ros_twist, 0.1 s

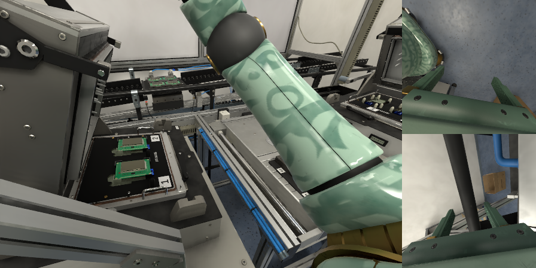R 548 -3 1372, 40 76 -51, -19 -48 -86, 68. L 40 473 559, 0 0 -100, 27 96 0, 110. Base. Head -42 33. Camera 185 -59 1275, 62 -56 -55, -67 -74 0

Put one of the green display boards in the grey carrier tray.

right_twist: {linear: {x: -0.076, y: -0.181, z: 0.057}, angular: {x: -0.03, y: 0.09, z: -0.13}}
right_gripper: {position: 0.068}
left_twist: {linear: {x: 0.000, y: 0.000, z: 0.000}, angular: {x: 0.00, y: 0.00, z: 0.00}}
left_gripper: {position: 0.110}
cmd_vel: {linear: {x: 0.000, y: 0.000}, angular: {z: 0.00}}
head: {pan: 0.00, tilt: 0.00}
